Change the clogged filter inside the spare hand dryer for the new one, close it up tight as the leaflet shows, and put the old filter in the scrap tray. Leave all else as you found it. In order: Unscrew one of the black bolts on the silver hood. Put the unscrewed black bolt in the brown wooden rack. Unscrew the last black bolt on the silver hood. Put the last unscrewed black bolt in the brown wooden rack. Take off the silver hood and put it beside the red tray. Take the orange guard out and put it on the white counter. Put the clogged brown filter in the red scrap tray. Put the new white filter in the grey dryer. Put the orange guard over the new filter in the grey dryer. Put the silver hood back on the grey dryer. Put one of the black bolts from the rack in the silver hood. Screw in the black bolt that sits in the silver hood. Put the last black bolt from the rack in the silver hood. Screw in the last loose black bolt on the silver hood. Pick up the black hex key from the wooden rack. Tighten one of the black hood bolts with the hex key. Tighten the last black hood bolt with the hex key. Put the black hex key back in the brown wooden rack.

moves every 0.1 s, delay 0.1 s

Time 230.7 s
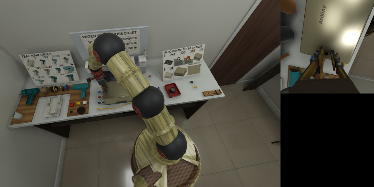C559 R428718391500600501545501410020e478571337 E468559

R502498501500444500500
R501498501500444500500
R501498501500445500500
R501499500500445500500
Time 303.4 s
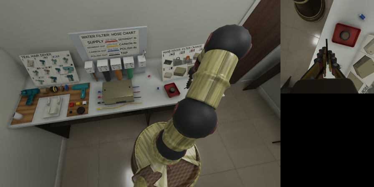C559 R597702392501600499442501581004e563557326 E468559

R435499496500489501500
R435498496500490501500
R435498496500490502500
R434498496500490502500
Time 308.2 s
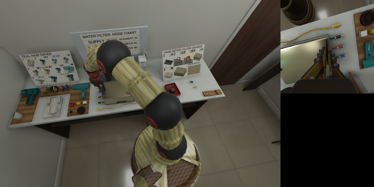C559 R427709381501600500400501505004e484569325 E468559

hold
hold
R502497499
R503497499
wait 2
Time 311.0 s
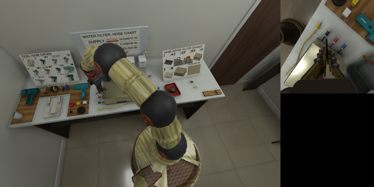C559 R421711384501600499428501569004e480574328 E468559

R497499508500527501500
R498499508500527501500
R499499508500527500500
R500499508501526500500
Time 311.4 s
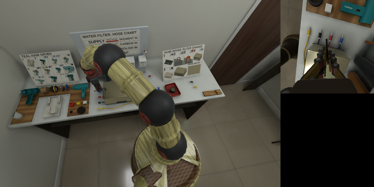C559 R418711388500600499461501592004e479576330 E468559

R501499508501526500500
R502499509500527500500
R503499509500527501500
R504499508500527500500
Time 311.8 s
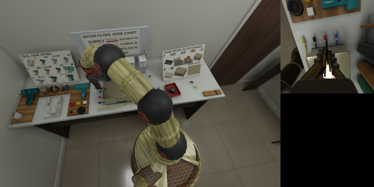C559 R418711391500600500500500600004e479577331 E468559

R505499508500527500500
R506499508500527500500
R507499508501527500500
R507499507501527500500
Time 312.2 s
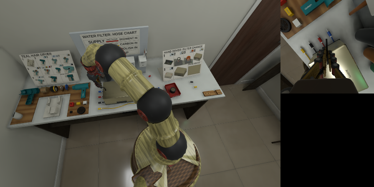C559 R419711395499600499539501592004e479579333 E468559

R508499506500527500500
R509499506500528500500
R509499505500528500500
R510499504501528500500
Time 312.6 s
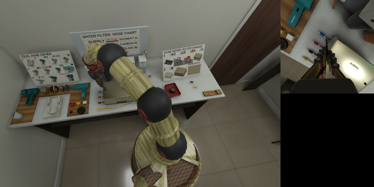C559 R420711398500600500568501573004e480579335 E468559

R511499504501528500500
R511499503501528500500
R512499502501528500500
R512499501501529500500
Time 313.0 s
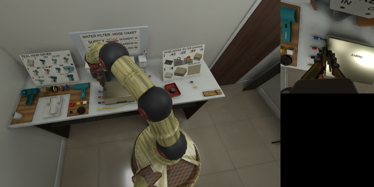C559 R424711401500600500591500541004e481579336 E468559

R512499500501529500500
R512499499500527500500
R512498498500525500500
R510498497501520500500
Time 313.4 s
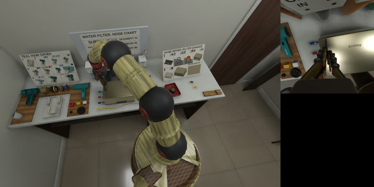C559 R427711402499600500600501503004e484578337 E468559

R507498497501514499500
R505498497500509499500
hold
hold
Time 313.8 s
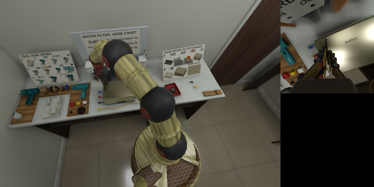C559 R430711401499600500598501480004e485577336 E468559

R503498497501504500500
R504498497501507500500
R506498496500511499500
R507498496500514499500
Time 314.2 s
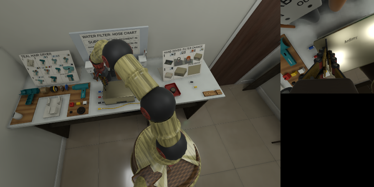C559 R430711401499600500597501476004e485577336 E468559

R507498496500516500500
R507498496500516500500
R506498496500513499500
R504498496500509499500
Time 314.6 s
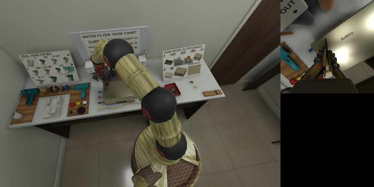C559 R432711401499600500592501461004e486576336 E468559

R503498496500506499500
Re499508500
hold
hold
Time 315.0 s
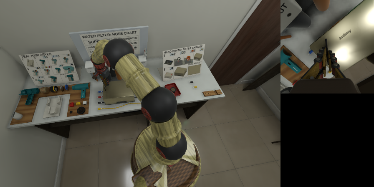C559 R433711400500600500589500454004e486576335 E468559

R502498497500501500500
R501498497500498500500
R500497498500495500500
R499497498500493499500
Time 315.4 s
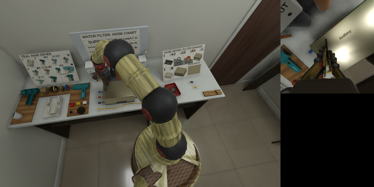C559 R432711400499600500589501455004e486576335 E468559

R499495498500495500500
R500493498500496501500
R503488498499495501500
R506482497499490500500
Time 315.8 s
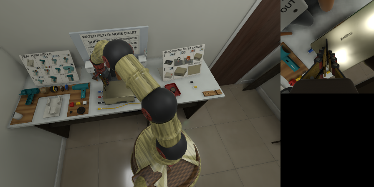C559 R432711400500600502593501462004e486576335 E468559

R514480496499478500500
R523481495499465500500
R529491493499456500500
R528498494499451500500
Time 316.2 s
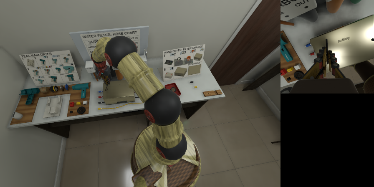C559 R437705399500600501600500492004e491570333 E468559

R526500494499449499500
R527499493500449499500
R528497493500450500500
R529496491500450500500
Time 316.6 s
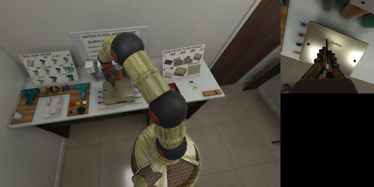C559 R448705397499600500578500562004e496566331 E468559

R529496491500449499500
R529495492500449499500
R528496493500449499500
R528498493500449500500
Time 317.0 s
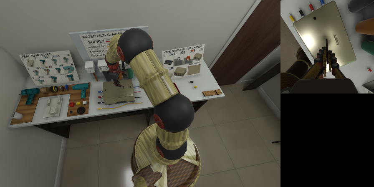C559 R460704394500600500515500599004e502562329 E468559

R528499493500449500500
R529498493500450500500
R528497492500451499500
R525498493500453499500
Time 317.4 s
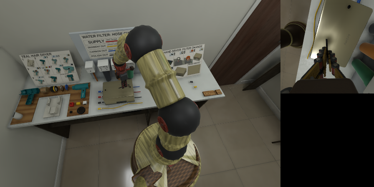C559 R471704391499600500443500582004e508558326 E468559

R520498494500463499500
R514498495500476500500
R507498498500488500500
R503498499
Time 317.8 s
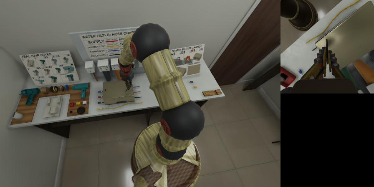C559 R480704389500600500408500540004e512556325 E468559

hold
R501498499500500500500
R501498499
hold
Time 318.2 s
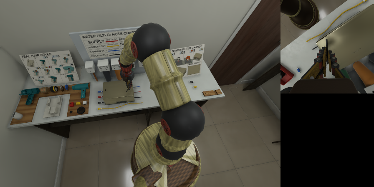C559 R480704389500600499407501537004e512556325 E468559

R499500501
R497502502
R494504503
R492506503
R494508502
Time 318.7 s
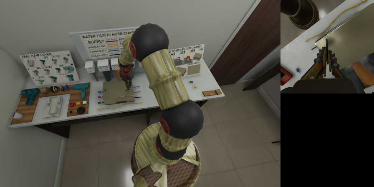C559 R479705390500600499407501537004e511557326 E468559

R497508500
R499504500
R500501500
hold
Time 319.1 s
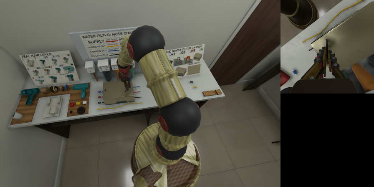C559 R476709391501600499407501537004e509560328 E468559

R501499499
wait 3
R501499500
R501500500
R501501500
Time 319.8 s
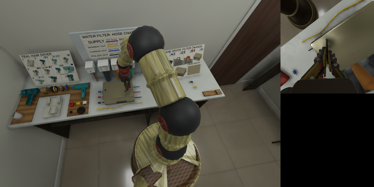C559 R476709391500600499407501537004e509560329 E468559

R501502499
R501502499
R501502499
R501503500
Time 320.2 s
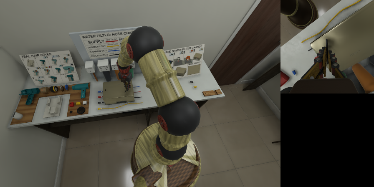C559 R476710391501600500407501537004e508561329 E468559

hold
hold
R500501501500504501500
R498500502500509501500
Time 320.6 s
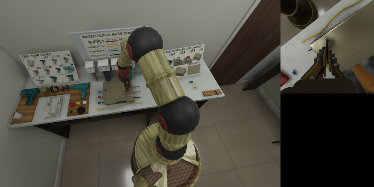C559 R476711392501600500407501537004e508561330 E468559

R496500503500515500500
R495500505500520500500
R495500506501524501500
R495500507501526501500
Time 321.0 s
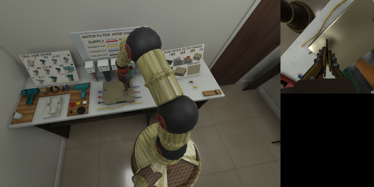C559 R474711393501600499417502556004e507562331 E468559

R496500507501527501500
R496501508501527501500
R497501509501527501500
R498500509500527501500
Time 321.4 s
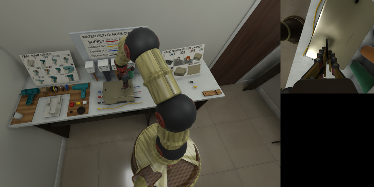C559 R472711396501600499445501584004e506563332 E468559

R499500509500527501500
R500500509501527501500
R501500509501527501500
R502499509501527501500
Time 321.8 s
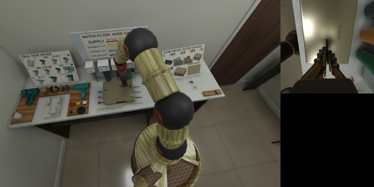C559 R470711399500600499483501598004e505565334 E468559

R503500508501527500500
R503500508501527500500
R504500508501527500500
R505500508501527501500
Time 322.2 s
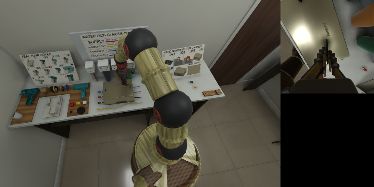C559 R471711402500600499518500598004e505566336 E468559

R507499507500527501500
R507499506500527501500
R508500506501527500500
R509500505501527500500
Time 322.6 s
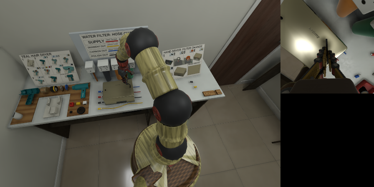C559 R473711406499600499559501581004e506567338 E468559

R510500504501527500500
R510500504500527500500
R511500503500527499500
R511500502501528499500
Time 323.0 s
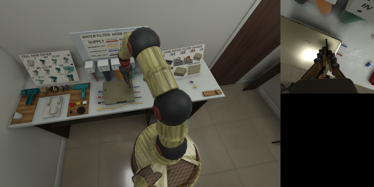C559 R475711409499600500583501556004e508568339 E468559

R511500501501528500500
R512500500501528500500
R512500499501528499500
R511500498501528499500
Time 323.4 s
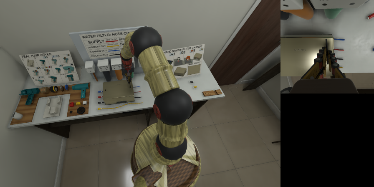C559 R479711410499600500599501515004e510568340 E468559

R511500497501528499500
R511500496501529500500
R511500495501528500500
R510500494500526499500
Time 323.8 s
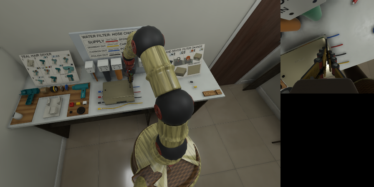C559 R483711410499600500598501481004e512567340 E468559

R508499495500520499500
R505499495500514499500
R504499496
R503499497500505499500
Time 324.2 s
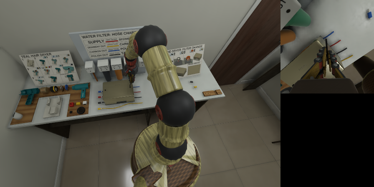C559 R486711409499600500587501451004e513566339 E468559

R502499497
Re498507498
hold
hold
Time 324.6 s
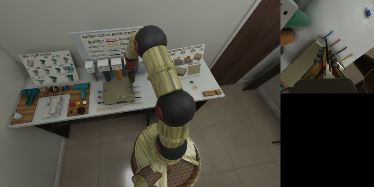C559 R486711408499600500586501449004e513566339 E468559

R503499496501505499500
R504499495501509499500
R505499494501514499500
R506499493500517499500
